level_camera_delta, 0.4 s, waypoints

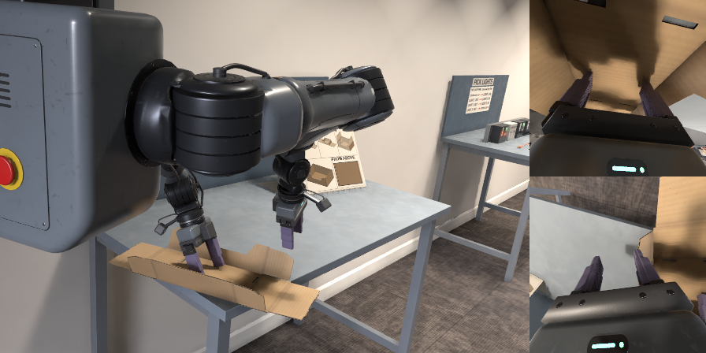R 114 496 1148, 12 95 29, -36 31 -88, 56. L -88 579 1091, 39 90 -16, 38 0 93, 84. Base. Camera 1449, 2 29 96, 100 -9 0

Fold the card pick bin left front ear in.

R524547527503500499500 L499507500500500500499 B500500500
